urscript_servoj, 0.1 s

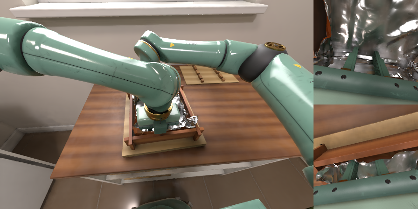R joints 112 19 -89 92 -124 111 39, 560 -48 35, 0 0 -100, -3 -100 0, 36. L joints 129 3 -103 111 129 -87 127, 406 -45 34, 0 0 -100, -3 -100 0, 36. Torso joints 130. Base. Head -10 50. Camera 246 -13 374, 63 -11 -77, -17 -99 0
servoj([1.9563, 0.3297, -1.5580, 1.6046, -2.1715, 1.9444, 0.6740]) # right
rq_move(171) # right
servoj([2.2499, 0.0597, -1.7928, 1.9387, 2.2525, -1.5131, 2.2163]) # left
rq_move(172) # left
set_torso([0.130])
set_base([0.000, 0.000, 0.0000])
set_head([-0.1729, 0.8731])

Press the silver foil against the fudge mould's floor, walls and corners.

servoj([1.9631, 0.3155, -1.5634, 1.5520, -2.1659, 1.9397, 0.6390]) # right
servoj([2.2602, 0.0527, -1.7906, 1.9647, 2.2515, -1.5006, 2.2417]) # left
set_head([-0.1704, 0.8734])
